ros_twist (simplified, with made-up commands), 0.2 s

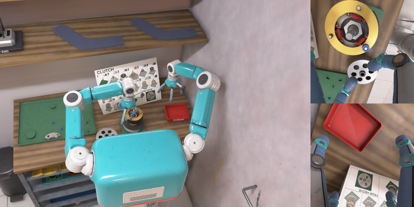R 539 -298 192, 0 1 -100, 19 98 1, 126, tips 0 -73 123, 72 0 123, 0 72 123, -72 0 123. L 402 -8 207, -1 0 -100, -48 -88 0, 27, tips 0 20 111, 96 0 108, 0 -20 111, -96 0 108. Base. Camera -672 176 1555, 63 -20 -75, -21 -97 9

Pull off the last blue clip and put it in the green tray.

right_twist: {linear: {x: 0.000, y: 0.000, z: 0.000}, angular: {x: 0.00, y: 0.00, z: 0.00}}
right_gripper: {position: 0.126}
right_thumb: {thumb_x: 0.000, thumb_y: 0.000, thumb_z: 0.000}
right_index: {index_x: 0.000, index_y: 0.000, index_z: 0.000}
right_middle: {middle_x: 0.000, middle_y: 0.000, middle_z: 0.000}
right_ring: {ring_x: 0.000, ring_y: 0.000, ring_z: 0.000}
left_twist: {linear: {x: -0.012, y: -0.073, z: -0.027}, angular: {x: 0.03, y: 0.01, z: -0.27}}
left_gripper: {position: 0.026}
left_thumb: {thumb_x: 0.000, thumb_y: 0.000, thumb_z: 0.000}
left_index: {index_x: 0.000, index_y: 0.000, index_z: 0.000}
left_middle: {middle_x: 0.000, middle_y: 0.000, middle_z: 0.000}
left_ring: {ring_x: 0.000, ring_y: 0.000, ring_z: 0.000}
cmd_vel: {linear: {x: 0.000, y: 0.000}, angular: {z: 0.00}}
